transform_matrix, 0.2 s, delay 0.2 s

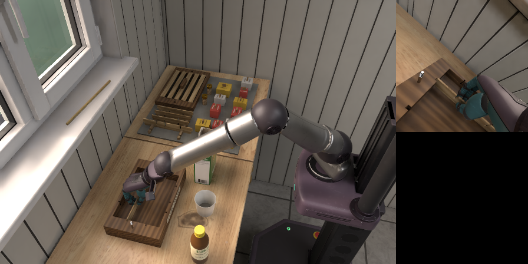R 688 277 49, 3 1 -100, 99 12 3, 0, tips 15 37 124, 23 53 125, 6 50 124, -10 43 56, -22 42 51. Base. Camera 284 886 1052, 20 -70 -69, -96 -27 -1
matrix: -0.125 0.992 0.028 0.688 0.992 0.125 0.013 0.277 0.010 0.029 -1.000 0.049; gripper: 0.000; thumb: 0.015 0.037 0.124; index: 0.023 0.053 0.125; middle: 0.006 0.050 0.124; ring: -0.010 0.043 0.056; little: -0.022 0.042 0.051
base: 0.000 0.000 0.000

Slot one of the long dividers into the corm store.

matrix: -0.124 0.992 -0.040 0.688 0.992 0.124 0.015 0.277 0.020 -0.038 -0.999 0.041; thumb: 0.016 0.050 0.119; index: 0.023 0.050 0.124; middle: 0.005 0.044 0.120; ring: -0.010 0.043 0.055
